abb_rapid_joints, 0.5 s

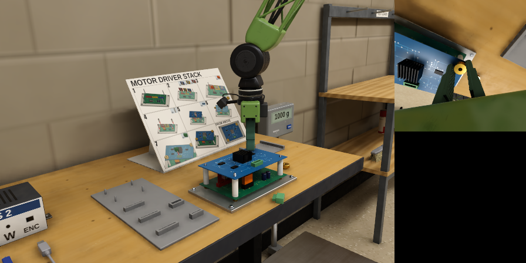R joints 0 47 101 0 31 166, 879 1 870, 0 0 -100, 25 -97 0, 24. Torso joints 662. Base. Camera 649 841 1157, 41 -88 -26, -91 -41 -5
MoveAbsJ [-0.2,47.0,101.3,-0.3,31.5,166.1], vmax, fine, tool0;
g_MoveTo 24.3;
Set_torso [662.1];
Set_base [0.0,0.0,0.0];

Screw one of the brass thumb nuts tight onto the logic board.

MoveAbsJ [-0.2,47.0,101.5,0.0,31.3,167.8], vmax, fine, tool0;
g_MoveTo 34.2;
